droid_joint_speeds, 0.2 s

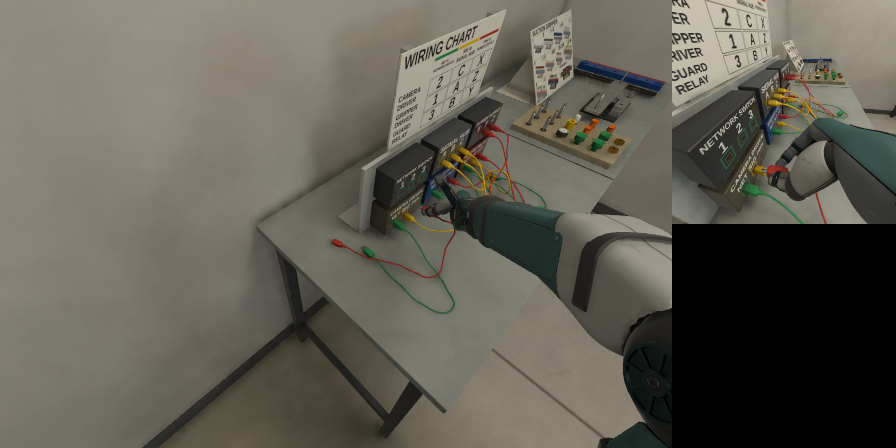R joints -47 27 102 4 62, 476 508 163, -12 65 -75, 99 3 -14, 2, tips 16 35 124, 16 57 125, 7 45 63. Torso joints 598. Base. Head 53 49. Camera -12 235 698, 40 52 -75, 79 -61 0

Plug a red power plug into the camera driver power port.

[0.08, 0.35, -0.26, -0.07, 0.08, 1.00, 0.000, 0.000, 0.000, 0.000, 0.000, 0.000, 0.000, 0.000, 0.000, 0.000, 0.000, 0.000, 0.00, 0.00, 0.00]
